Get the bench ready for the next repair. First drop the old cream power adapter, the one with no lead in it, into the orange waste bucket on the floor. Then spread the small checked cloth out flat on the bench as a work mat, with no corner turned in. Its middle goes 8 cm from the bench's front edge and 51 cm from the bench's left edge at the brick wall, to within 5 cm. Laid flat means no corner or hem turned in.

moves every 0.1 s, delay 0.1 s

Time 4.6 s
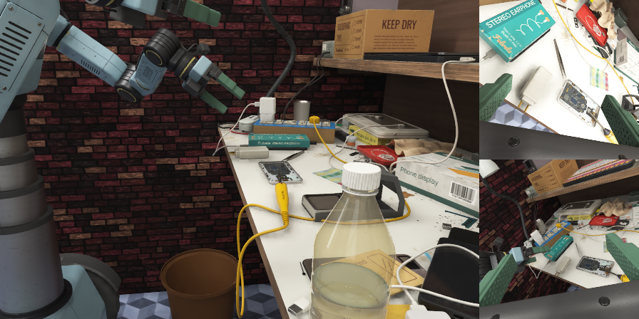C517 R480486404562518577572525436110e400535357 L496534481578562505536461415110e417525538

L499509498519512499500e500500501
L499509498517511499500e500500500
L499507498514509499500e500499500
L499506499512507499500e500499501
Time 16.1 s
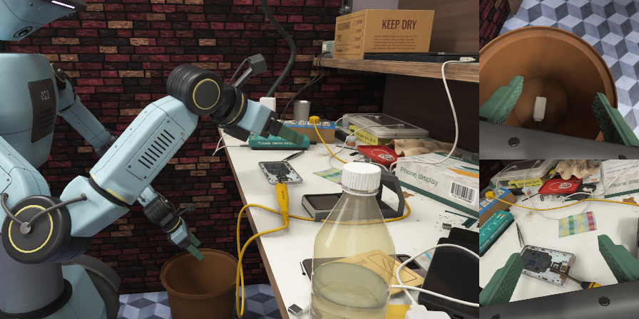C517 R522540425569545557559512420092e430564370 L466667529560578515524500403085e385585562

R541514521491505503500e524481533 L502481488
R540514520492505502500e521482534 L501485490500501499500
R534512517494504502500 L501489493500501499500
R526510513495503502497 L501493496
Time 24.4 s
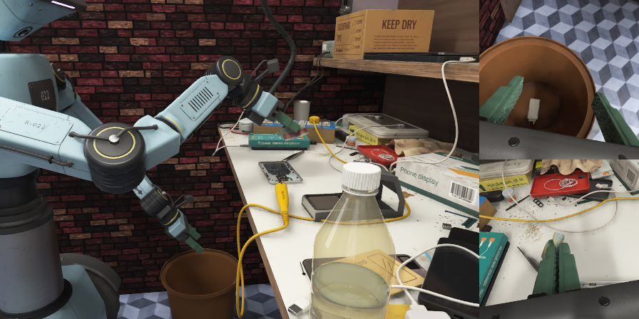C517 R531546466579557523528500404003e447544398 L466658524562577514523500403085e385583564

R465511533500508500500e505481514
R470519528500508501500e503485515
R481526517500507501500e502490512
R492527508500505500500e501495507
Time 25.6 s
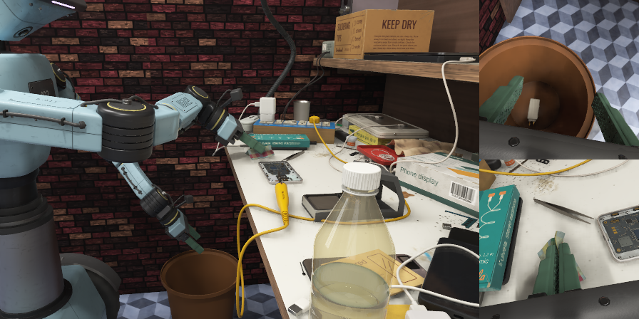C517 R514564482581558508510500400003e449534405 L466658524562577514523500403085e385583564

R500501501
R500503503
R500504504e500498503
R499504504e500498503
R499503504e500498503
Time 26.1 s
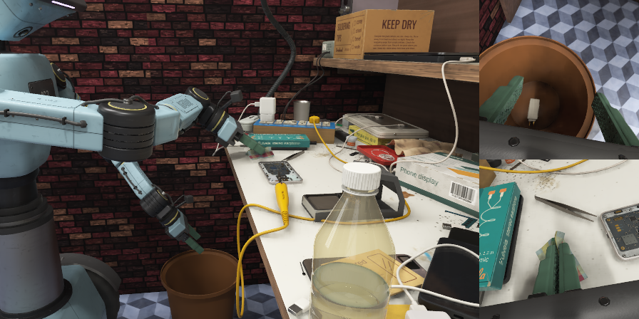C517 R514565483581558508509500400003e449534406 L466658524562577514523500403085e385583564

R499504504e500498503
R500504504e500498503
R499504505e500499505
R499504505e500499505
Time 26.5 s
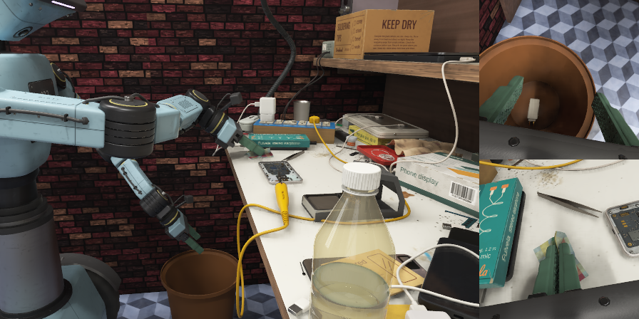C517 R514567484581558508509500400003e449533407 L466658524562577514523500403085e385583564

R500500500e500500500 L500500500
hold
hold
R500500500
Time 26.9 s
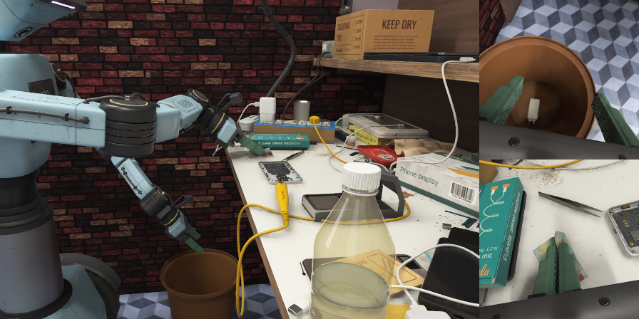C517 R514567485581558508510500400003e449533408 L466658524562577514523500403085e385583564

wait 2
R500503499
R500505499500500500514
R500505499500500500506
R500505499500500500509
hold
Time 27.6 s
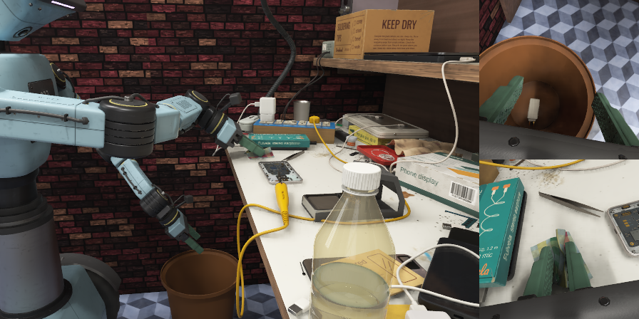C517 R514567485582557508510500400015e449533408 L466658524562577514523500403085e385583564

hold
hold
R501505499499501501513
hold
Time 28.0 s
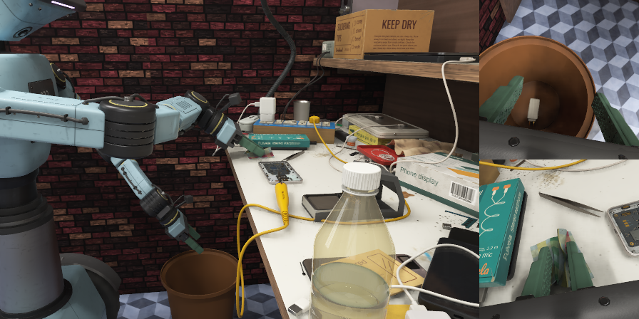C517 R514567485582556509510501401019e449533407 L466658524562577514523500403085e385583564

R500505499
R500505499500500502500
R500505499500500502513
hold
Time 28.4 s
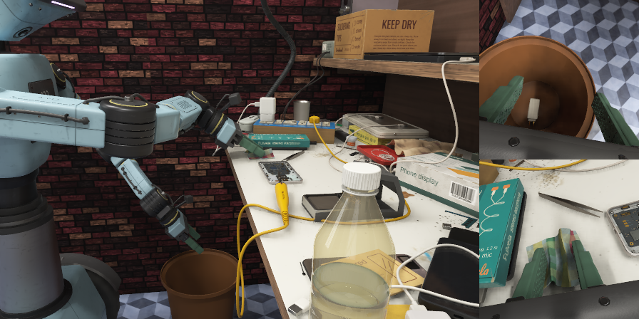C517 R514567485582557508509500400032e449533408 L466658524562577514523500403085e385583564

hold
hold
R500505499500500501514
hold
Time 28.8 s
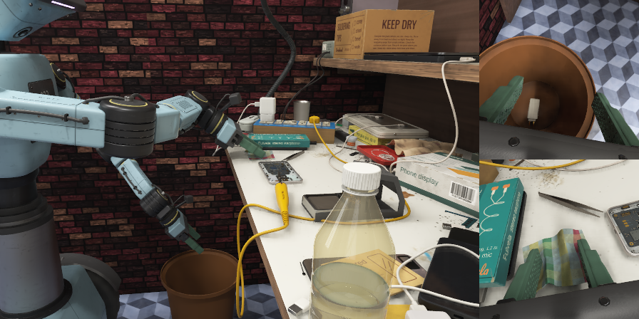C517 R514567485582557508510500400058e449533408 L466658524562577514523500403085e385583564

hold
hold
R501505500500500501513
hold
R500505499
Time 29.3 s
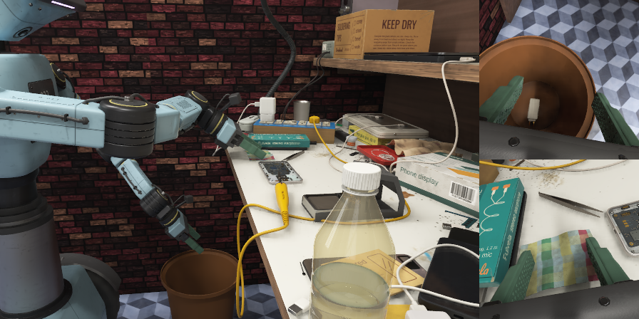C517 R514567485582557508510500400070e449533408 L466658524562577514523500403085e385583564

hold
R500504499
R500499499
R500494499
R500493500
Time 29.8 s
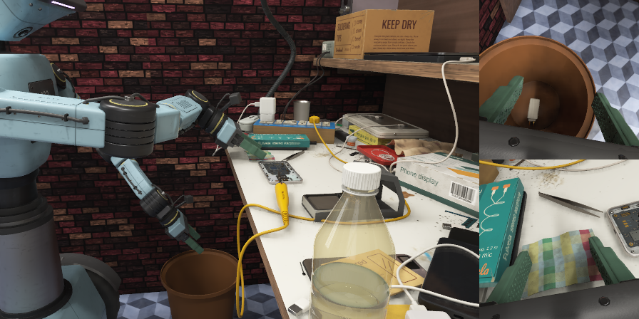C517 R514567484582557508510500400071e449533408 L466659524562577514523500403085e385583564

R500496500
hold
hold
R498482499
R493464498500500500514
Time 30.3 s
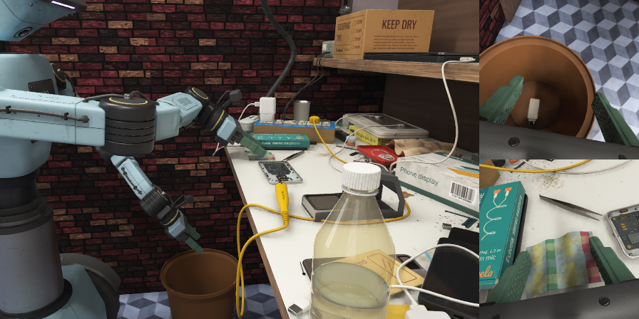C517 R514565484581558508510500400071e450531407 L466658524562577514523500403085e385583564

R485460496
R478464493500501500527
R474468492
R473469493500500500508
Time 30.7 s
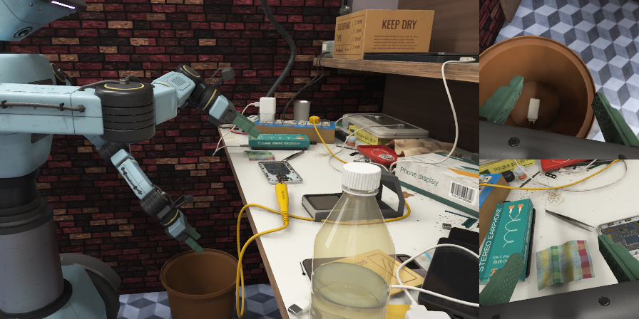C517 R508550483582557508509500400099e450525405 L466658524562577514523500403085e385583564

R477473493
R482479494500500501503
R487485496
R492491498
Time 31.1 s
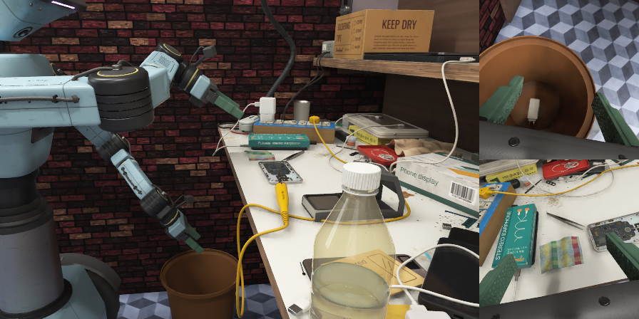C517 R498538480582557508510500400110e450519401 L466658524562577514523500403085e385583564

R496496499
hold
hold
hold
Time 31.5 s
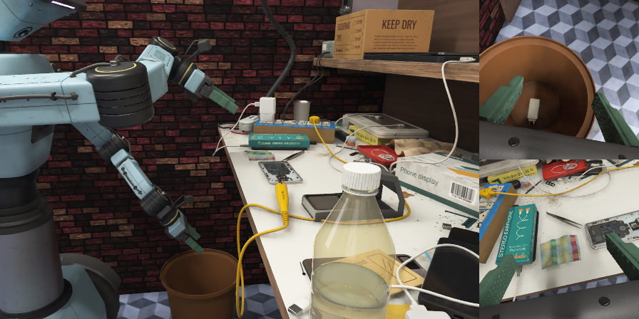C517 R496535479581558508510500400110e450518401 L466658524562577514523500403085e385583564

R500500500
hold
hold
hold
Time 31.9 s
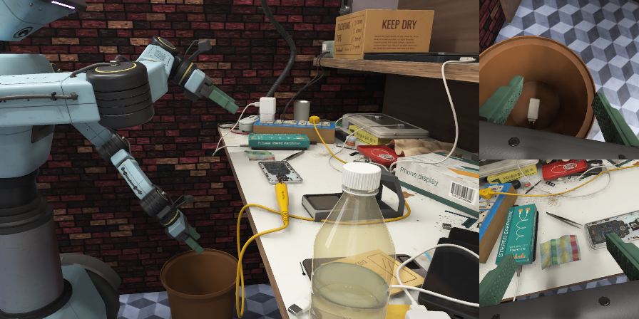C517 R496535479581558508510500400110e450518401 L466658524562577514523500403085e385583564

hold
hold
hold
hold
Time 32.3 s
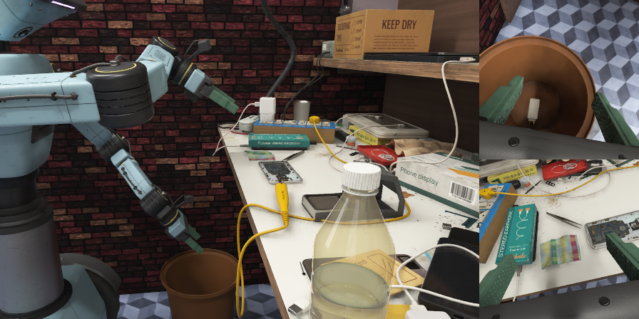C517 R496535479581558508510500400110e450518401 L466658524562577514523500403085e385583564

done
